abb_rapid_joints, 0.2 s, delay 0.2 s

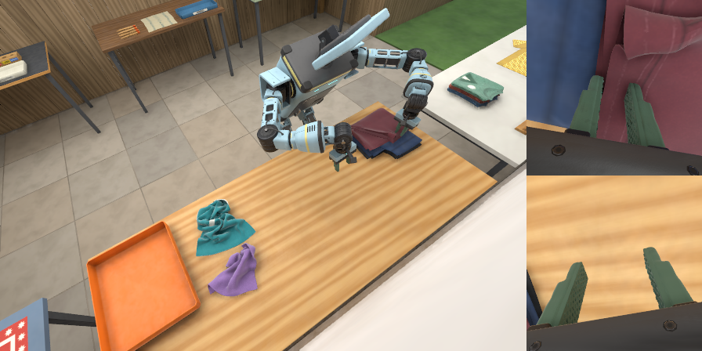R joints 122 43 -77 94 92 -93 52, 568 -213 953, 10 15 -98, 0 -99 -15, 55. L joints 125 48 -98 100 92 -85 -33, 530 257 853, -1 0 -100, -100 -10 1, 23. Torso joints 345. Base. Camera 985 -817 1874, -52 24 -82, 52 85 -8
T_ROB_R: MoveAbsJ [121.7,43.1,-76.7,94.1,92.0,-92.9,51.8], vmax, fine, tool0;
T_ROB_R: g_MoveTo 55.5;
T_ROB_L: MoveAbsJ [125.1,47.6,-97.8,99.5,92.2,-85.2,-32.9], vmax, fine, tool0;
T_ROB_L: g_MoveTo 22.7;
Set_torso [344.7];
Set_base [0.0,0.0,0.0];

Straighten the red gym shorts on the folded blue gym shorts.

T_ROB_R: MoveAbsJ [121.7,43.0,-76.7,94.0,92.0,-93.0,51.8], vmax, fine, tool0;
T_ROB_L: MoveAbsJ [124.7,48.0,-98.0,100.2,91.2,-84.1,-32.5], vmax, fine, tool0;
T_ROB_L: g_MoveTo 10.0;
Set_base [-0.1,0.0,0.0];
